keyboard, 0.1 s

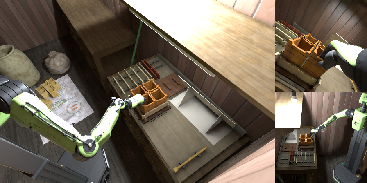R -46 889 570, 26 95 19, 77 -32 56, 2, tips 15 39 124, 20 56 126, 5 55 126, -10 38 58. Base. Camera 1054, -6 80 60, 100 8 0

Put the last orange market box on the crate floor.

> d1 f3 x2
